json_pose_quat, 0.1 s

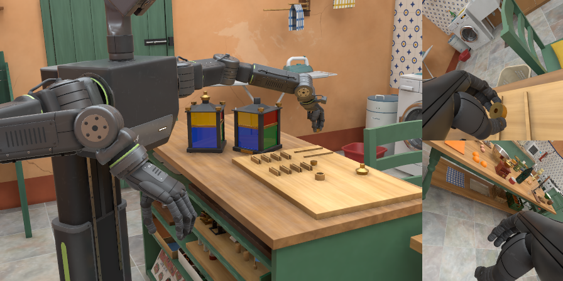R 416 -342 227, 0 0 -100, 94 34 0, 40, tips 13 13 104, 18 66 105, 3 66 106, -10 66 102, -23 68 92. L 305 788 127, 0 0 -100, -11 -99 0, 16, tips 13 -25 104, 20 -55 105, 5 -53 105, -8 -36 47, -18 -35 43. Base. Camera 848 -928 572, -49 83 -26, 87 50 -3
{"right": {"position": [0.416, -0.342, 0.227], "rotation": [0.000, 0.573, 0.820, -0.001], "gripper": 0.040, "thumb": [0.013, 0.013, 0.104], "index": [0.018, 0.066, 0.105], "middle": [0.003, 0.066, 0.106], "ring": [-0.010, 0.066, 0.102], "little": [-0.023, 0.068, 0.092]}, "left": {"position": [0.305, 0.788, 0.127], "rotation": [0.000, 0.999, -0.054, 0.000], "gripper": 0.016, "thumb": [0.013, -0.025, 0.104], "index": [0.020, -0.055, 0.105], "middle": [0.005, -0.053, 0.105], "ring": [-0.008, -0.036, 0.047], "little": [-0.018, -0.035, 0.043]}, "base": [0.000, 0.000, 0.000]}

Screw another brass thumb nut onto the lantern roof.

{"right": {"ring": [-0.010, 0.067, 0.102], "little": [-0.023, 0.067, 0.092]}, "left": {"position": [0.242, 0.815, 0.173], "rotation": [0.000, 1.000, -0.006, 0.000], "gripper": 0.001, "thumb": [0.014, -0.039, 0.100], "index": [0.019, -0.047, 0.103], "middle": [0.005, -0.047, 0.103], "little": [-0.018, -0.034, 0.043]}}
